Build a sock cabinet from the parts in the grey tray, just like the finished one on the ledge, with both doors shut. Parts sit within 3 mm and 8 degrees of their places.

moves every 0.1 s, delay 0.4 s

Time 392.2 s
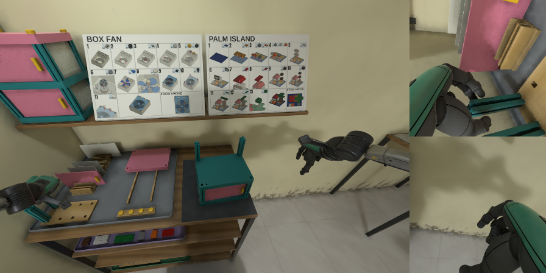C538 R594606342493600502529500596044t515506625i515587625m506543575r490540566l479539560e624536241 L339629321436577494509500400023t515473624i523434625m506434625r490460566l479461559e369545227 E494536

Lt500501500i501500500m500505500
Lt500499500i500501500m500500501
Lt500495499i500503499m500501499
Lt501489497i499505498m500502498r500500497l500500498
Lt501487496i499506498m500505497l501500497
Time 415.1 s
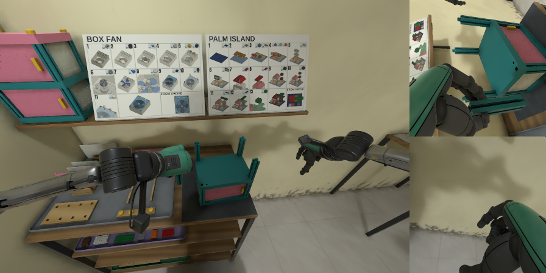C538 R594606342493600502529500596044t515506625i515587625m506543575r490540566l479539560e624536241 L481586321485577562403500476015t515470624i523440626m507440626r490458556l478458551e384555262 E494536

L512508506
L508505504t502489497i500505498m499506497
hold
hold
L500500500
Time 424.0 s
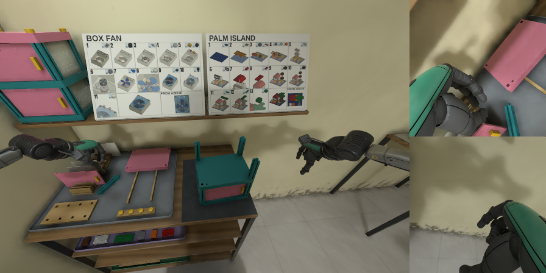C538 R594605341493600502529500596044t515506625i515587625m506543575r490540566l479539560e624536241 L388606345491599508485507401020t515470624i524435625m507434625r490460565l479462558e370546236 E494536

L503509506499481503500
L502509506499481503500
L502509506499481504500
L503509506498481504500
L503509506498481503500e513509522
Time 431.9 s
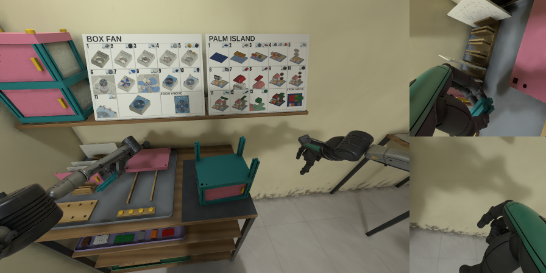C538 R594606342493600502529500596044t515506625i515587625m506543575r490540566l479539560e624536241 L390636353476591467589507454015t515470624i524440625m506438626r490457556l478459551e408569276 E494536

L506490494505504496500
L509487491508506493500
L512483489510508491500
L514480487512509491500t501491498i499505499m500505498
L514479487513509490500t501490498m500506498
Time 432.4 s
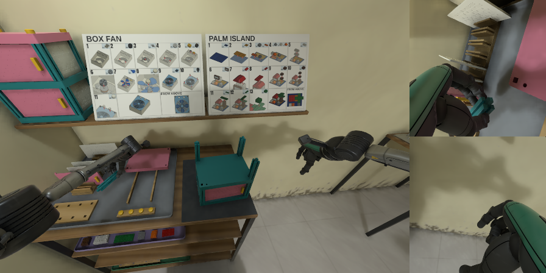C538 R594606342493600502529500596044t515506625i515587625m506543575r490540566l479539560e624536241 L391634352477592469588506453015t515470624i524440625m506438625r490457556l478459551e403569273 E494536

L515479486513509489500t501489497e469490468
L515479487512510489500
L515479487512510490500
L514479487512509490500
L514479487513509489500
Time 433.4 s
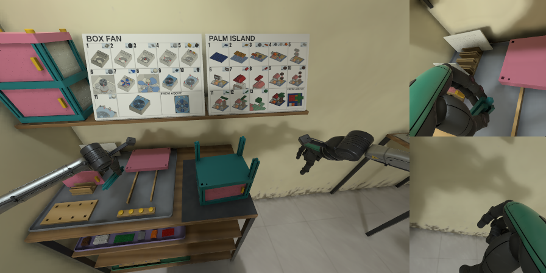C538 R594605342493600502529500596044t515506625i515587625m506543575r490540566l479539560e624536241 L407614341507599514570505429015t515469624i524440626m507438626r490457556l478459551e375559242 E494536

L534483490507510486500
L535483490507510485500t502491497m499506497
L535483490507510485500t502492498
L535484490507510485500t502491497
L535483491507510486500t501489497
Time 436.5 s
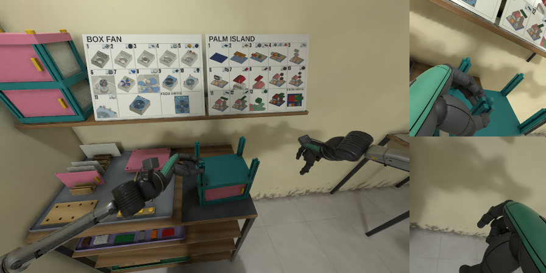C538 R594606342493600502529500596044t515506625i515587625m506543575r490540566l479539560e624536241 L492590325589541522523502403015t515470624i524440626m506439625r490457556l478459551e387580240 E494536

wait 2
L500500500500500499500
L501501500501499499500
L501503500
L500504500
L500505500
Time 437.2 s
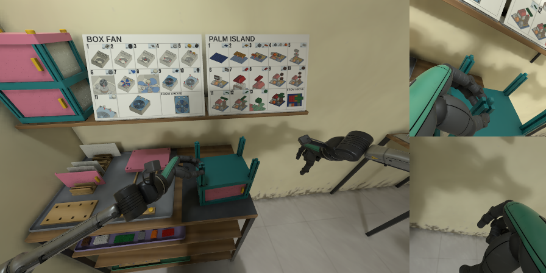C538 R594606342493600502529500596044t515506625i515587625m506543575r490540566l479539560e624536241 L492592325589540524526501403015t515470624i524440626m506439625r490457556l478459551e388582239 E494536

L500505499
L500505499
L499505500
L500505500
L500506500
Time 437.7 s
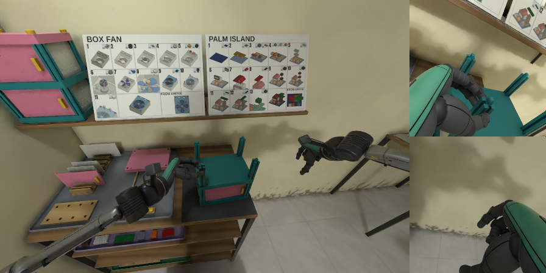C538 R594606342493600502529500596044t515506625i515587625m506543575r490540566l479539560e624536241 L492594325589539525527501404015t515470624i524440626m506439625r490457556l478459551e389583237 E494536

L500500500t500491497m500504498
Lt499490497i499505498
hold
hold
hold
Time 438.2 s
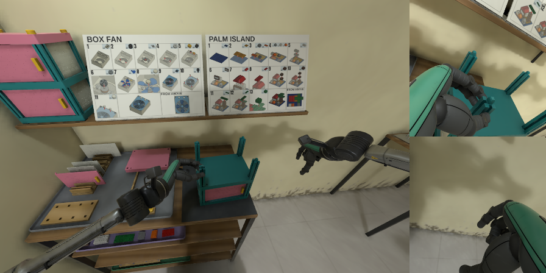C538 R594606342493600502529500596044t515506625i515587625m506543575r490540566l479539560e624536241 L492596325589539525527501404015t516470624i524440626m506439625r490457556l478459551e390584237 E494536

hold
Lt500492498i500504499m500503499
Lt500497500i500501500m500501500
Lt500501500i500499500m500499500
Lt500501500m500499500
Lt500502500i500498500m500498500
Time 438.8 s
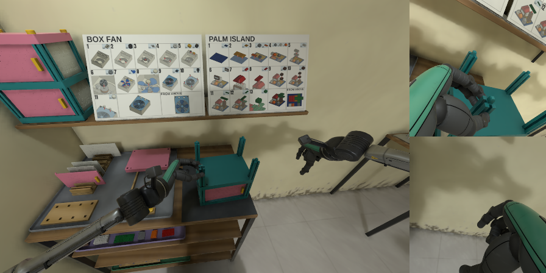C538 R594606342493600502529500596044t515506625i515587625m506543575r490540566l479539560e624536241 L492595325589539525527501404015t515470624i524440625m507439625r490457556l478459551e390584237 E494536

Lt500502500i500497500m500497500
Lt500505500i500494500m500495500r500501501l500500501
Lt500509500i500489500m500490500r500502504l500500503
Lt500507500r500501503l500501503
Li500494500m500494500r500501506l501502505
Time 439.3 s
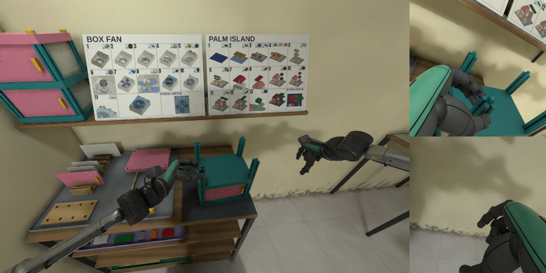C538 R594606342493600502529500596044t515506625i515587625m506543575r490540566l479539560e624536241 L492595325589539525527501404020t515472625i524437626m507436625r490457556l478459551e390584237 E494536

Ll500501503
Lr500500504l500500503
Lr500500502l500500502
Lr500500502
Ll500500501
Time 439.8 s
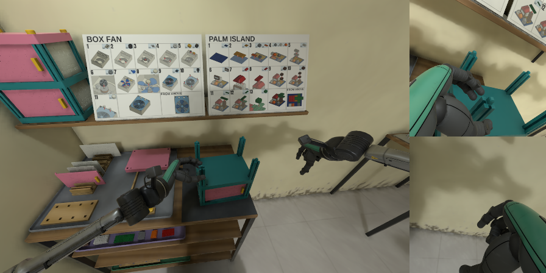C538 R594606342493600502529500596044t515506625i515587625m506543575r490540566l479539560e624536241 L492595325589539525527501404039t515480625i524426626m507426625r490459563l478460556e390584237 E494536

Ll500500501
Lr500501501
Ll501501501
L497498499
L494497498
L489495497
L485492496
L481490495
L479490495
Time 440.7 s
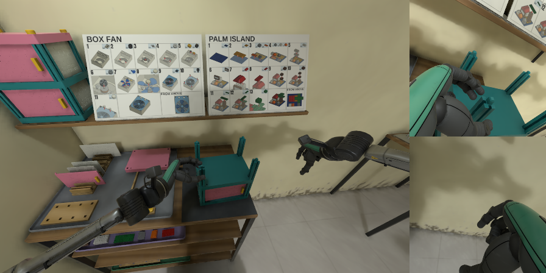C538 R594606342493600502529500596044t515506625i515587625m506543575r490540566l479539560e623536241 L492595325589539525527501404039t515481625i524426626m507426625r490460566l479461560e389583236 E494536

L475491498499500504500
L470493501498500508500t500497500i500503500m500502500
L464493505498501513500t500492500i500508500m500508500
L460494507497501516500t500488500i500512500m500512500
L457495508497501518500t500492500i500508500m500509500
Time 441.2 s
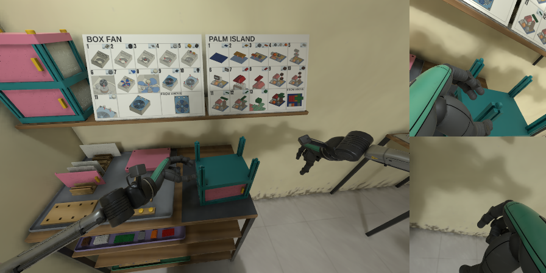C538 R594606342493600502529500596044t515506625i515587625m506543575r490540566l479539560e624536241 L483591323588539525527501404039t515481625i524426626m507426625r490460566l479461560e381574233 E494536

L456496509497501518500t500495499i500503499m500502499r500500499l500500499
L456497509497501518500t499500500i500502500m500502500r500499500l500499500
L456499510496501518500i500501500m500501500
L455503512497501517500t500496499i499503500m500503500r500500499l500500499
L454507513498501516500t500497500i500502500r500501500l500501500
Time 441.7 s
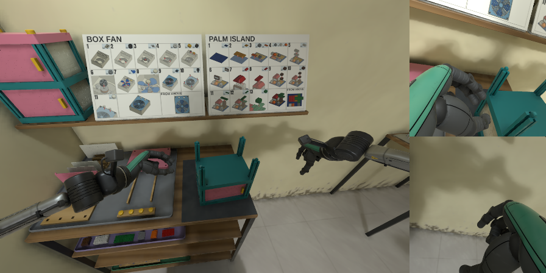C538 R594606342493600502529500596044t515506625i515587625m506543575r490540566l479539560e624536241 L463589326575562522525504403018t515470625i524437626m507437625r490460566l479461560e371553231 E494536

L454510513498501515500t501496499i500502499
L454512513498501514500t500501500i501500500r500500501l500500501
L454512513498502514500t500499500i500501500m500501500
L453513513498502515500t500495499i499503500m500503499r500499498l500499499
L454512513498501515500t501490497i499505498m499504498r500500497l501500497
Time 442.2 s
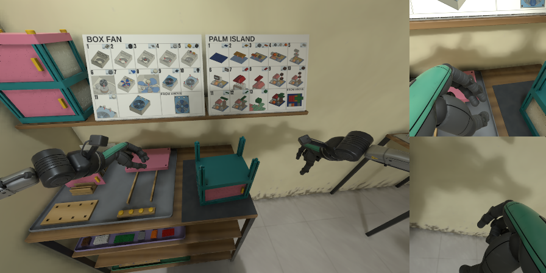C538 R594606342493600502529500596044t515506625i515587625m506543575r490540566l479539560e624536241 L438591331554582518522506403012t515467624i524440625m507439625r490460566l479461559e369545229 E494536

L454512513498501515500t500501500i500499500m500499500r500500501l501500500
L455512513498502514500t500505502r500500502l500500501
L455512513498502514500t499506502
L455513515499501512500m500499501e502503509
L455514517500501511500
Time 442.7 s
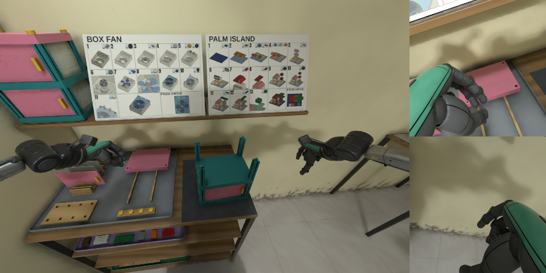C538 R594606342493600502529500596044t515506625i515587625m506543575r490540566l479539560e624536241 L414598338532594513518508402002t516460622i523444624m506442624r490460564l479461558e369545230 E494536

L456514520500501508500
L457514521499501506500
L457513522500501506500
L457513522500501506500
L458514522500501505500
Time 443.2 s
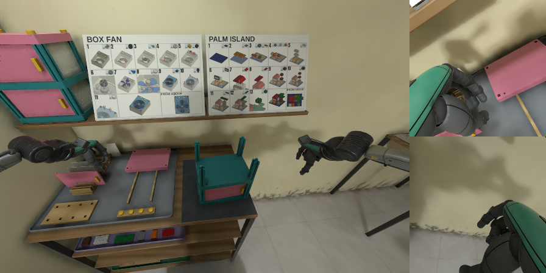C538 R594606342493600502529500596044t515506625i515587625m506543575r490540566l479539560e624536241 L390605346511599510513508401011t515466624i524440625m506439625r490460566l479461559e370548236 E494536

L459513521500501505500
L464513517500500504500
L470512513501500503500
L477512509
L481511507
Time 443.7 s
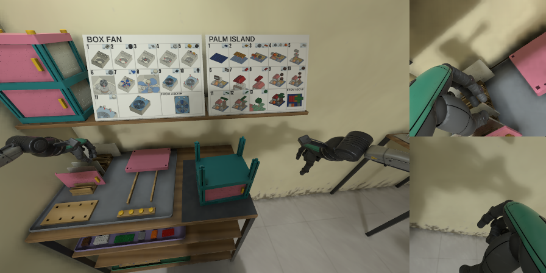C538 R594606342493600502529500596044t515506625i515587625m506543575r490540566l479539560e624536241 L368613357503600508509508401011t515466624i524440625m506439625r490460566l479461559e376555248 E494536

L486509504
L491506502
L496502501
L499500501
hold
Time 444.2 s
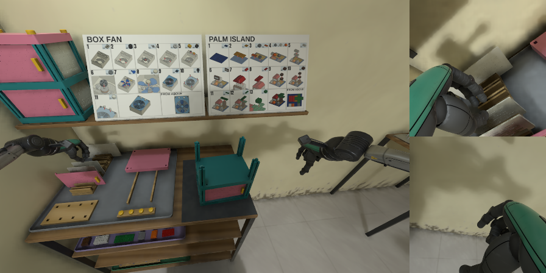C538 R594606342493600502529500596044t515506625i515587625m506543575r490540566l479539560e624536241 L354619363500600508509508401011t515466624i524440625m506439625r490460566l479461559e382558257 E494536

L500500500
hold
L499502499
L499504498500499501500
L499505498
L499505498
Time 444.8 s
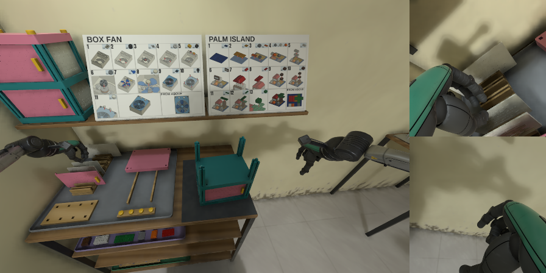C538 R594606342493600502529500596044t515506625i515587625m506543575r490540566l479539560e624536241 L352620363500600509509509401011t515466624i524440625m506439625r490460566l479461559e383558258 E494536

L499505499
L500506500
L500505500
L500505500
L500505500
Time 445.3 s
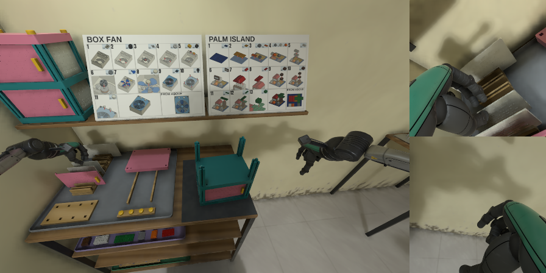C538 R594606342493600502529500596044t515506625i515587625m506543575r490540566l479539560e624536241 L352622363499600509510509401011t515466624i524440625m506439625r490460566l479461559e383559258 E494536

L500505500
L500505500
L500505500
hold
L500501500
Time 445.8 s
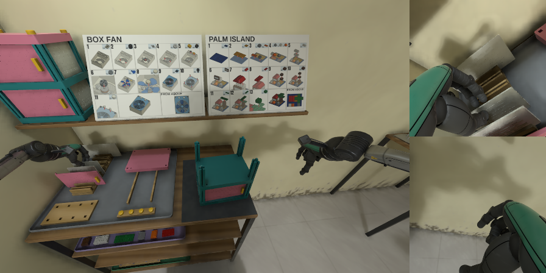C538 R594606342493600502529500596044t515506625i515587625m506543575r490540566l479539560e624536241 L352625363499600509510509401011t515466624i524440625m506439625r490460566l479461559e384560259 E494536

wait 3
Lt500495500i500504500m500505500
hold
Li500504500m500505500
Lt500496500i500505500m500505500
Lt500496500m500505500
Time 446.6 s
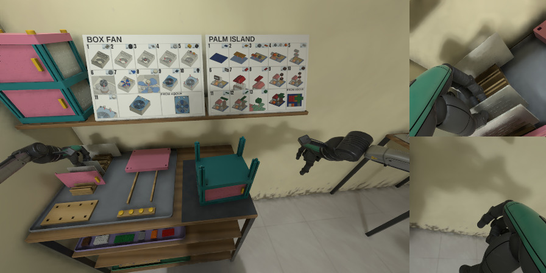C538 R594606342493600502529500596044t515506625i515587625m506543575r490540566l479539560e624536241 L352627363499600509510509401009t515465624i524441625m506440625r490460566l479461559e385561260 E494536

Lt500499500i500502500m500501500
Lt501495498i499501499m500502498r500500499
Lt501490496i499503498m499504497r500500497l500500498
Lt501487495i499505498m499505497l501500497
Lt501489496r500500497
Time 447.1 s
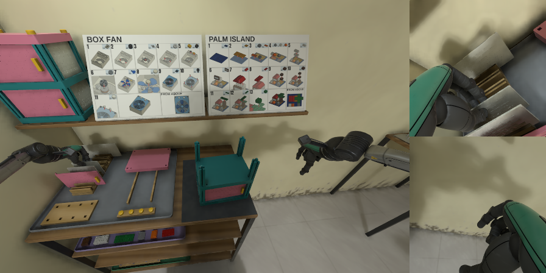C538 R594606342493600502529500596044t515506625i515587625m506543575r490540566l479539560e623536241 L352627363499600509510509401001t515462625i524446626m507446626r490460566l479461559e385561260 E494536

Lm500506497r500500497l501499498
Lr500500497l500500498
Lr500500497l500500498
hold
Lr500499497l500499498
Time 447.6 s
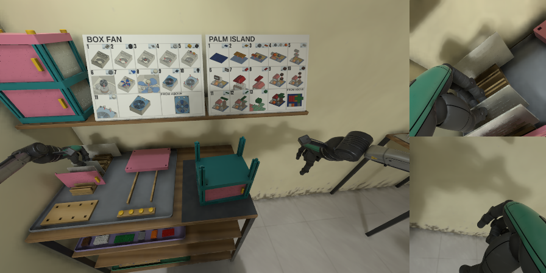C538 R594606342493600502529500596044t515506625i515587625m506543575r490540566l479539560e624536241 L352627363499600509510509401000t515460624i524446625m506446625r490460562l479460556e385561260 E494536

L500499499
L500497499
L500495500r500499498l500499498
L500493500
L500492500
L500491500r500499499
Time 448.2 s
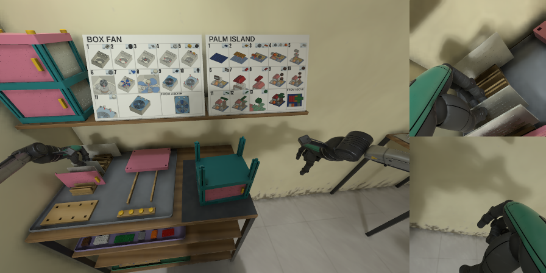C538 R594606342493600502529500596044t515506625i515587625m506543575r490540566l479539560e624536241 L352626363499600509510509401000t515461624i524446625m507446625r490459558l479459553e385561259 E494536

L500488500
L500486499
L499487499
L500490500
L500493500e497494500
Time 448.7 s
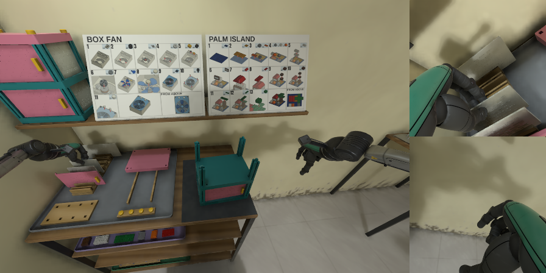C538 R594606342493600502529500596044t515506625i515587625m506543575r490540566l479539560e624536241 L352621363499600509510509401000t515461624i524446625m507446625r490458556l478459551e383559258 E494536

hold
hold
hold
hold
hold
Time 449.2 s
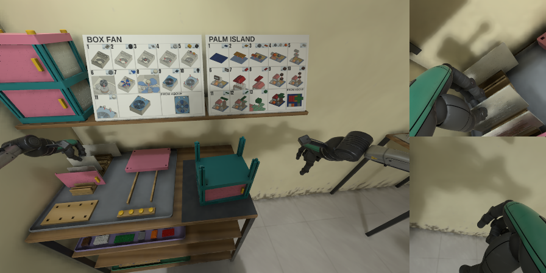C538 R594606342493600502529500596044t515506625i515587625m506543575r490540566l479539560e624536241 L352618363499600509510509401000t515461624i524446625m507446625r490458556l478459551e381557257 E494536

L504499500
L508498501
L516496501
L524494501
L533493501
L540493501
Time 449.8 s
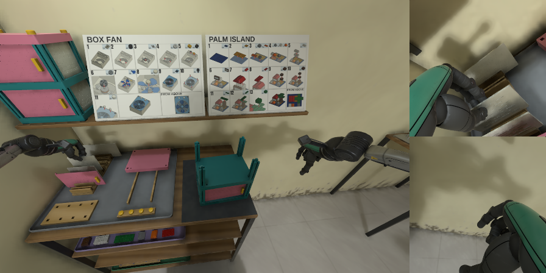C538 R594606342493600502529500596044t515506625i515587625m506543575r490540566l479539560e624536241 L353618363499600509510509401000t515461624i524446625m507446625r490458556l478459551e381557256 E494536

L545494499
L549495497
L551495492
L551493488
L549490483499501500500e494494490
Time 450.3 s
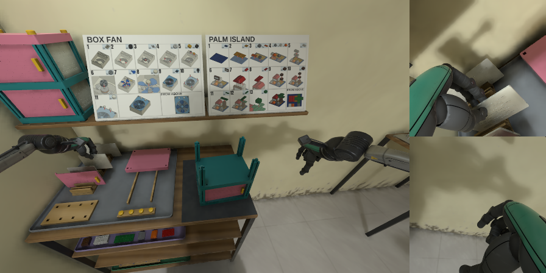C538 R594606342493600502529500596044t515506625i515587625m506543575r490540566l479539560e624536241 L371615363498600509510509401000t515461624i524446625m507446625r490458556l478459551e378556251 E494536

L547487480499503499500i498506498m499505498r499499500e493492491
L544482478499506499500
L542479477499510499500
L540473477500513500500
L538471477500515500500
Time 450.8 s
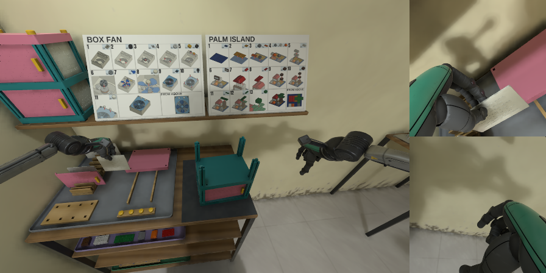C538 R594606342493600502529500596044t515506625i515587625m506543575r490540566l479539560e624536241 L396610356498600509508509401000t515460624i524446625m507446625r490457556l478459551e375554246 E494536

L538469478499516499500
L539468482499516499500
L540467487499516499500
L540466491499517500500
L541465495499517500500
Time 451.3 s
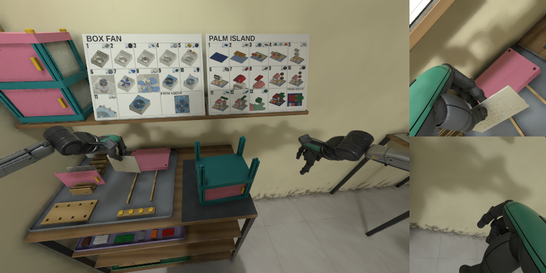C538 R594605342493600502529500596044t515506625i515587625m506543575r490540566l479539560e624536241 L417597344500600509486509401000t515461624i523446625m506446625r490457556l478459551e372549241 E494536

L541465497500517499500
L542466498500516499500
L542467499499516500500e513496529
L544469501499517500500
L546473503500518500500
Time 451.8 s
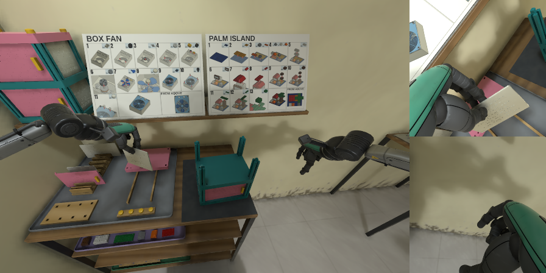C538 R594605342493600502529500596044t515506625i515587625m506543575r490540566l479539560e624536241 L438580339503600508458508409000t515461624i523446625m506446625r490457556l478459551e374548248 E494536

L548478504500518499500
L549480505500518499500
L550482506500518499500
L550484507500517500500
L551489507500516500500
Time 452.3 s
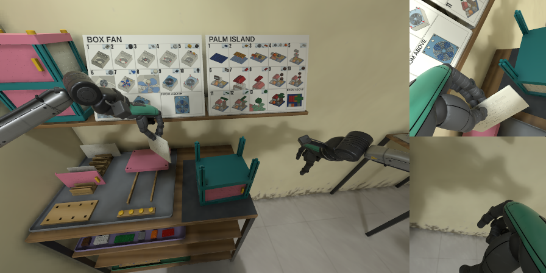C538 R594606342493600502529500596044t515506625i515587625m506543575r490540566l479539560e624536241 L461566340505600506433508426000t515461624i523446625m506446625r490457556l478459551e384547265 E494536

L552493507500515500500e537493528
L553498506500513499500
L553501507500512499500
L553503507500512499500
L552503507501512500500
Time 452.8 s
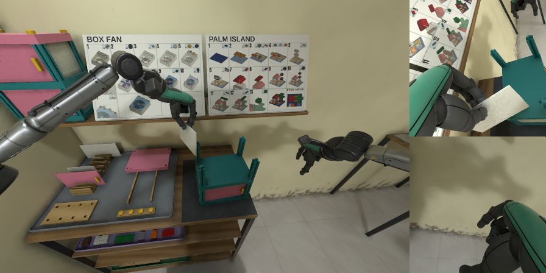C538 R594606342493600502529500596044t515506625i515587625m506543575r490540566l479539560e624536241 L487559343507600503414507450000t515460624i523446625m506446625r490457556l478459551e402545282 E494536

L553503507501512500500
L553503507500512499500
L549503507500510499500
L543504506501508499500e543486504
L534505505501506499500e532483501
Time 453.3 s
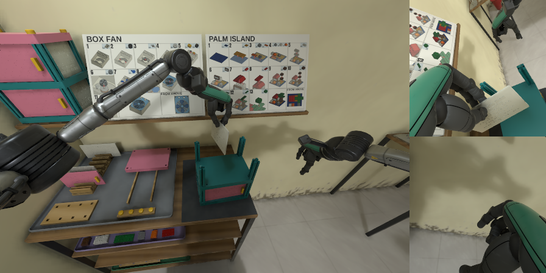C538 R594606342493600502529500596044t515506625i515587625m506543575r490540566l479539560e624536241 L518560347507600501404507472000t515460624i523446625m506446625r490457556l478459551e426543292 E494536

L526504504501503499500e524485500
L518505503e518491500
L514504502501500500500e513494499
L509502502t500490497e508495499
L505502501e505497499
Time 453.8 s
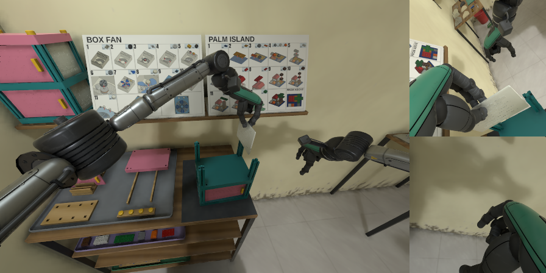C538 R594606342493600502529500596044t515506625i515587625m506543575r490540566l479539560e623536241 L536563349508600500402508484000t515460624i523446625m506446625r490457556l478459551e447536294 E494536

Le501497500
hold
hold
L500499500
hold
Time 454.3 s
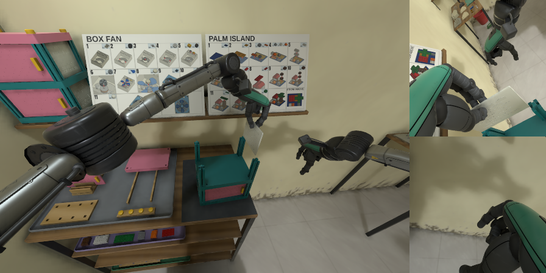C538 R594606342493600502529500596044t515506625i515587625m506543575r490540566l479539560e623536241 L540564350508600500402508484000t514461624i523446625m506446625r490457556l478459551e452534293 E494536

L501501498
L502502497499499500500
L501502498e498498500
hold
hold
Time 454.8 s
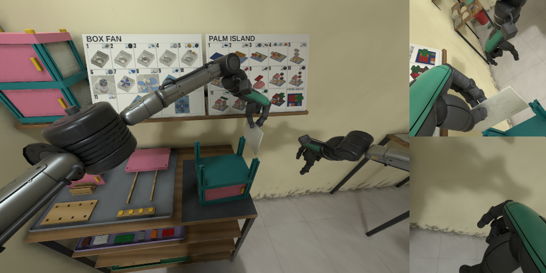C538 R594606342493600502529500596044t515506625i515587625m506543575r490540566l479539560e623536241 L541564349508600500402508484000t514461624i523446625m506446625r490457556l478459551e451533293 E494536

hold
hold
hold
L499500500
L499501500
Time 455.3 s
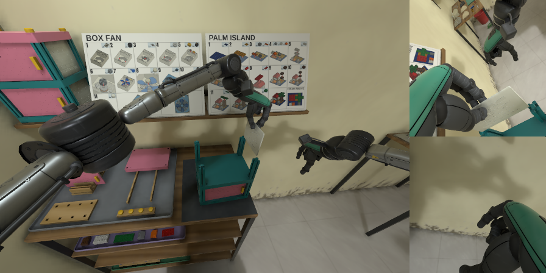C538 R594605341493600502529500596044t515506625i515587625m506543575r490540566l479539560e624536241 L541564349508600500402508483000t514461624i523446625m506446625r490457556l478459551e451533293 E494536

L499502499e497497500
L499503499e496496500
L499503500e497496500
L499505500e498498500
L500504500500500499500e498498500
L500504500e498497500
L500504500e499498500
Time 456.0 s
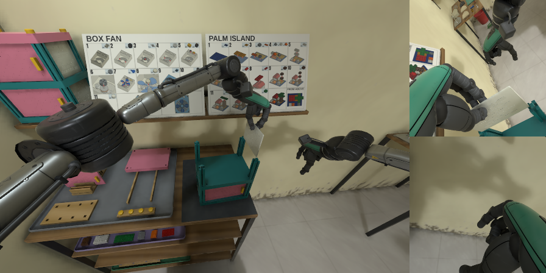C538 R594605341493600502529500596044t515506625i515587625m506543575r490540566l479539560e624536241 L540566349508600500402508483000t514461624i523446625m506446625r490457556l478459551e450532293 E494536

L500505500e499498500
L500503500e499497500
L499503500e499497500
L499503499e499498501
L500504499
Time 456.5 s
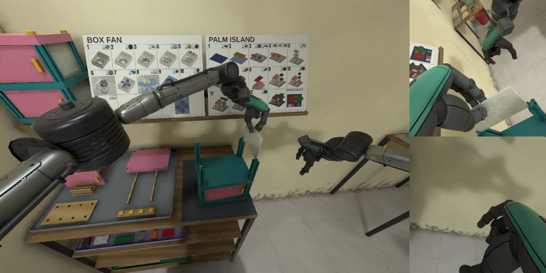C538 R594606342493600502529500596044t515506625i515587625m506543575r490540566l479539560e624536241 L541569349509600500402509483000t514461624i523446625m506446625r490457556l478459551e449531293 E494536

L500504500
hold
hold
L500500499
hold
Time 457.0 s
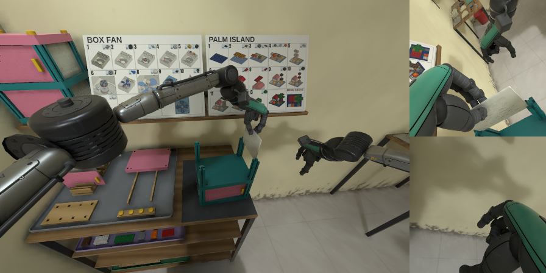C538 R594606342493600502529500596044t515506625i515587625m506543575r490540566l479539560e624536241 L540570349509600500402509483000t514461624i523446625m506446625r490457556l478459551e449530293 E494536

hold
L500500500
L500502500500500501500
L500503500
L500504500
L500505500
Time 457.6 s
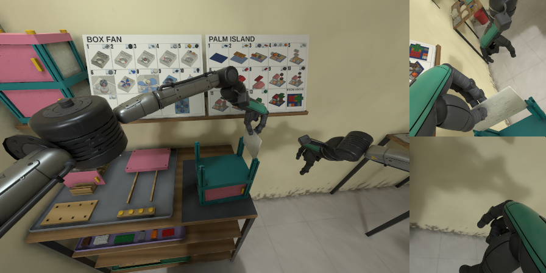C538 R594606342493600502529500596044t515506625i515587625m506543575r490540566l479539560e624536241 L541571349509600500402509483000t514461624i523446625m506446625r490457556l478459551e449531293 E494536

L500506499
L500506499
L500506500
L500505500
L500505500
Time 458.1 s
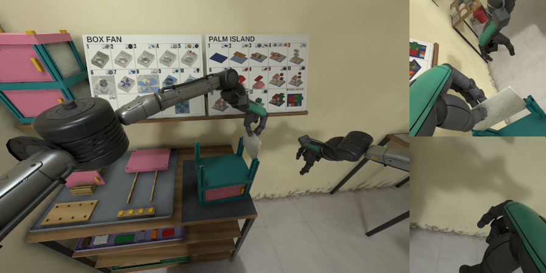C538 R594606342493600502529500596044t515506625i515587625m506543575r490540566l479539560e623536241 L541573349508600500402508483000t514461624i523446625m506446625r490457556l478459551e449532293 E494536

L500506499
L500506499
L500505500
L499505500
L500505500
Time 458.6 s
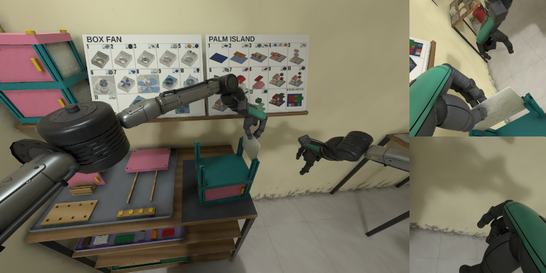C538 R594606342493600502529500596044t515506625i515587625m506543575r490540566l479539560e623536241 L541577349508600500402508483000t514461624i523446625m506446625r490457556l478459551e449533293 E494536

L500505500
L500505500
L499506499
L499506499
L500505500
